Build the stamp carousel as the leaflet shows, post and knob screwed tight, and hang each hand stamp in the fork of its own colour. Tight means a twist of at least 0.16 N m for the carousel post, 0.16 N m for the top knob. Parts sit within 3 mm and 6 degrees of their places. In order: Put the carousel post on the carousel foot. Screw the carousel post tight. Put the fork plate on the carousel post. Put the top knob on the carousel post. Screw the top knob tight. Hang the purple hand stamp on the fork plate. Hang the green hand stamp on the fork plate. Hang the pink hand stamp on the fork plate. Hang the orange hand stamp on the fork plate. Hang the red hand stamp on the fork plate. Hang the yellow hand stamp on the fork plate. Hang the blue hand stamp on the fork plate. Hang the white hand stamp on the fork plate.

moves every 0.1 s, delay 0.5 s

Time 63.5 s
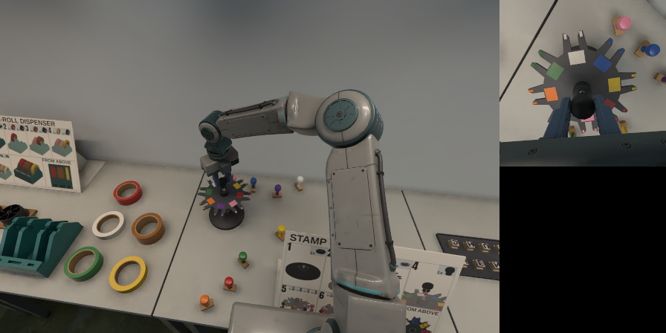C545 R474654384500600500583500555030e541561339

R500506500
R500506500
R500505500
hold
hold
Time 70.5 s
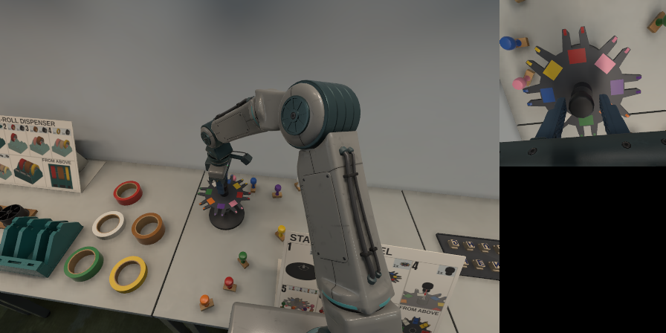C545 R474658383500600500514500401043e524550329

R500500500500445500500
R500500500500444500500
R500500500500444500500
R500501500500445500500
R500500500500448500500
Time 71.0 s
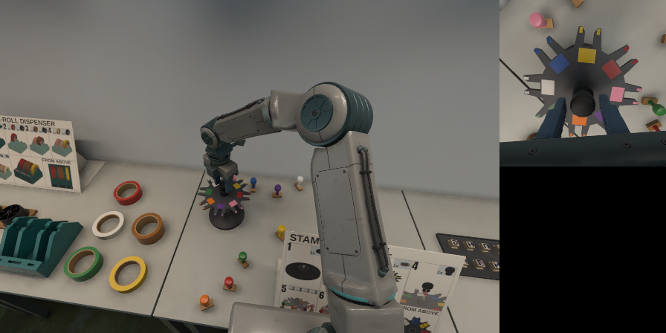C545 R474658383500600500591500459043e533555334

R501500500500467500500
R500500500500487501500
hold
hold
R500500500500501500460
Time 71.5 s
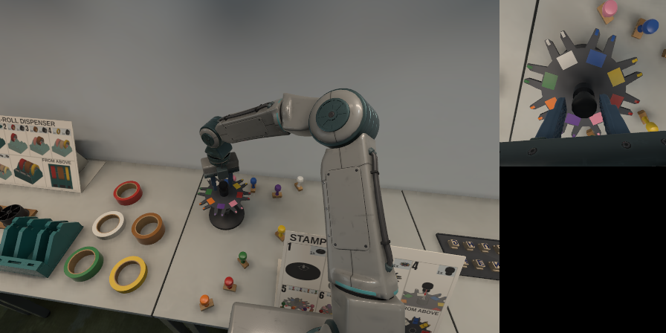C545 R474658383500600500589500546043e539561339

R500500500500501500460
R500499500500500500461
hold
R499500499500504500500
R500500499500523500500
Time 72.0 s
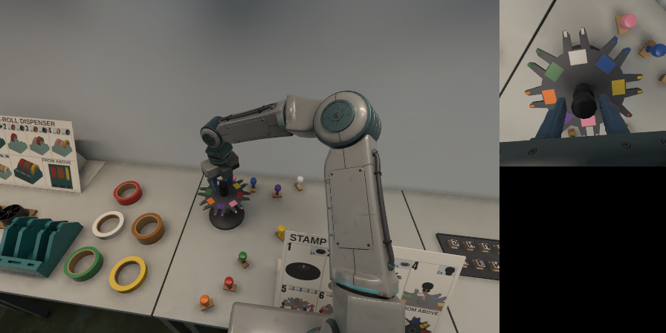C545 R474658383500600500583500556031e541562339

R499500499500543500500
R499500499500553500500
R499500499500556500500
R500500499500556500500e487490492
R500500499500556500500
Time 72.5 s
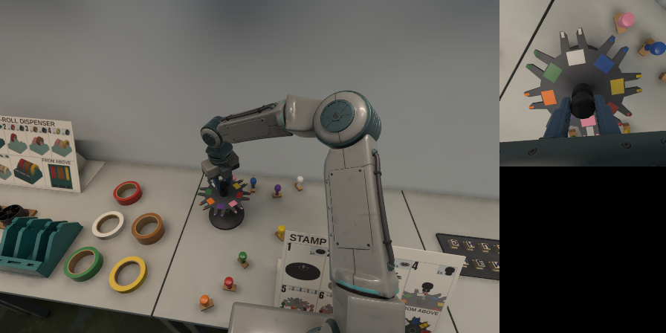C545 R474658383500600500593500536030e540561338

R499500499499556500500
R499500499499556500500
R499500499500556500500
R499500499500556500500
R499500499499556500500
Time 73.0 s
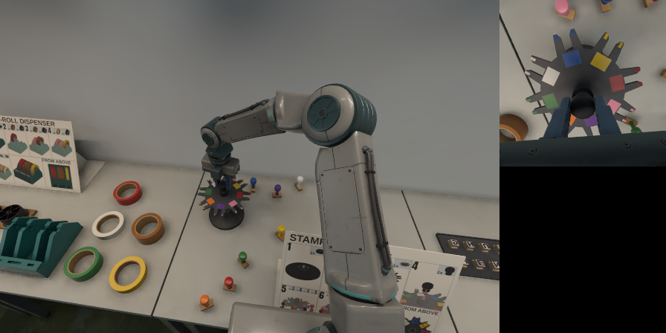C545 R474658383500600501586501449030e533555334

R499500499499557500500
R499500499500556500500
R499500499500556500500
R499500499499556500500
R499500499499556500500
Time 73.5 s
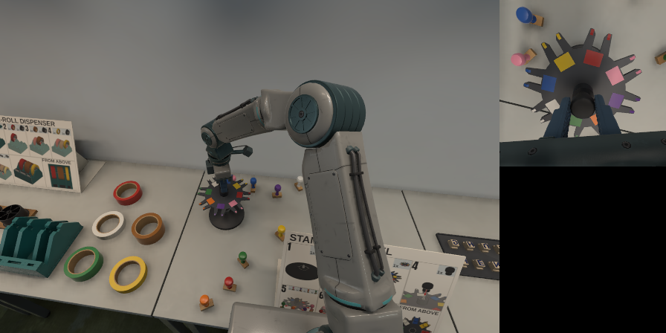C545 R474658383500600500502500400030e524550329

R499500499500556500500
R499500499500556501500
R499500499500556501500
R499500499500556500500
R499500499500556500500
